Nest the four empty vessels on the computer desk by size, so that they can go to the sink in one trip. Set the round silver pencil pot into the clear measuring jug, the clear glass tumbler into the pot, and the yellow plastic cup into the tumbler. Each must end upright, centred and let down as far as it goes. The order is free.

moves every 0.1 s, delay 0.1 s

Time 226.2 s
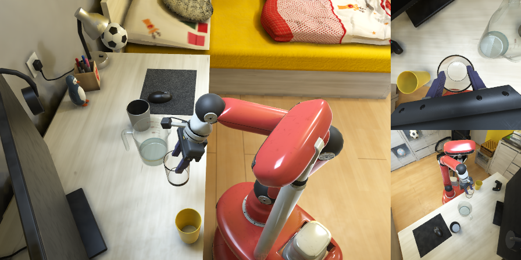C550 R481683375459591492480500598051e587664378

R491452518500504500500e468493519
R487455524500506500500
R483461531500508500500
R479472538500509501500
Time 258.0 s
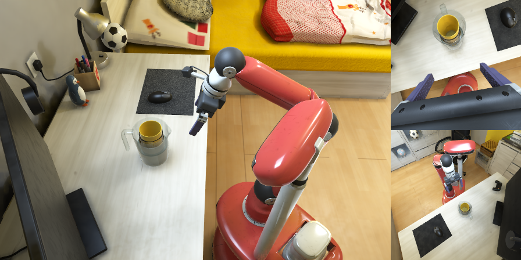C550 R496666402462593505513500599110e588663393

done
